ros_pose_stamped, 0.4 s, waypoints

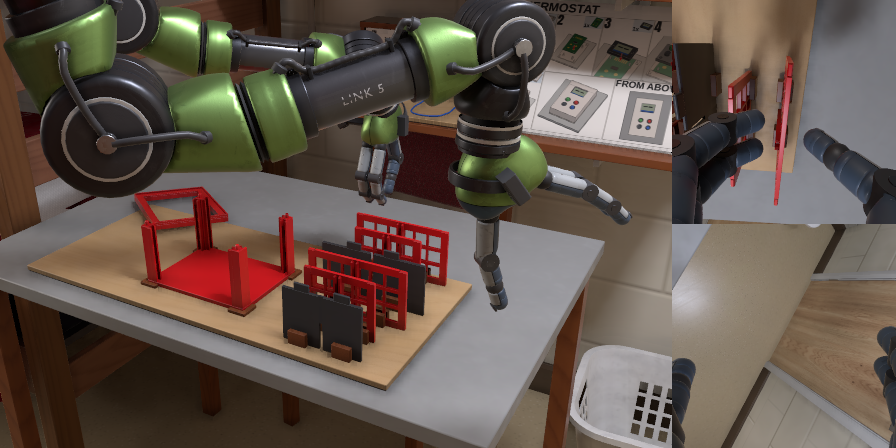R 592 -320 279, 59 -11 -80, 79 -15 60, 126, tips 0 -75 146, 12 74 147, -12 74 147. L 637 168 162, 0 0 -100, 80 60 0, 28, tips 0 23 145, 12 -22 146, -12 -22 146. Base. Camera 122 -867 626, 35 84 -41, 92 -39 -1
right_pose: {position: {x: 0.5923, y: -0.3200, z: 0.2787}, orientation: {x: 0.732, y: 0.604, z: 0.202, w: 0.243}}
right_gripper: {position: 0.1261}
right_thumb: {thumb_x: 0.0000, thumb_y: -0.0749, thumb_z: 0.1456}
right_index: {index_x: 0.0115, index_y: 0.0737, index_z: 0.1467}
right_middle: {middle_x: -0.0115, middle_y: 0.0737, middle_z: 0.1467}
left_pose: {position: {x: 0.6368, y: 0.1679, z: 0.1622}, orientation: {x: -0.447, y: -0.895, z: -0.002, w: 0.001}}
left_gripper: {position: 0.0281}
left_thumb: {thumb_x: 0.0000, thumb_y: 0.0231, thumb_z: 0.1454}
left_index: {index_x: 0.0115, index_y: -0.0222, index_z: 0.1464}
left_middle: {middle_x: -0.0115, middle_y: -0.0222, middle_z: 0.1464}
base: {forward: 0.0000, left: 0.0000, turn_left: 0.000}

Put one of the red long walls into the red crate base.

right_pose: {position: {x: 0.5921, y: -0.3200, z: 0.2790}, orientation: {x: 0.732, y: 0.604, z: 0.202, w: 0.243}}
right_index: {index_x: 0.0115, index_y: 0.0736, index_z: 0.1468}
right_middle: {middle_x: -0.0115, middle_y: 0.0736, middle_z: 0.1468}
left_pose: {position: {x: 0.6370, y: 0.1753, z: 0.1118}, orientation: {x: -0.446, y: -0.895, z: 0.001, w: -0.001}}
left_gripper: {position: 0.0283}
left_thumb: {thumb_x: 0.0000, thumb_y: 0.0228, thumb_z: 0.1448}
left_index: {index_x: 0.0115, index_y: -0.0225, index_z: 0.1465}
left_middle: {middle_x: -0.0115, middle_y: -0.0225, middle_z: 0.1465}
base: {forward: 0.0000, left: 0.0001, turn_left: 0.000}
